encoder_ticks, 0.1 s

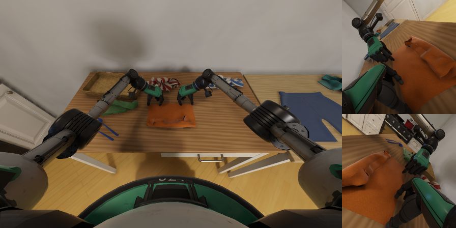R joints 57 16 -54 43 92 -70 -82, 560 -75 837, -1 8 -100, 0 100 8, 48, tips 15 -12 123, 21 57 125, 6 44 74, -10 40 66, -22 39 60. L joints 51 14 -38 47 77 -76 -82, 555 80 838, 0 -8 -100, 0 100 -8, 48, tips 15 13 123, 21 -57 125, 6 -44 75, -10 -40 66, -21 -39 59. Torso joints 330. Base. Head 0 52. Camera 95 0 1376, 58 0 -82, 0 -100 0
2694,2232,1437,2539,3089,1252,1116,48,15,-12,123,21,57,125,6,44,74,-10,40,66,-22,39,60,2625,2203,1616,2580,2923,1185,1120,48,15,13,123,21,-57,125,6,-44,75,-10,-40,66,-21,-39,59,330,0,0,2048,2047,2639

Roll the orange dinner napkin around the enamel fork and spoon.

2693,2228,1437,2533,3089,1254,1112,48,15,-12,123,21,57,126,6,43,75,-10,40,66,-21,39,59,2627,2201,1617,2571,2923,1187,1115,48,15,12,123,21,-58,125,6,-43,74,-10,-40,66,-21,-39,59,330,0,0,2048,2048,2638
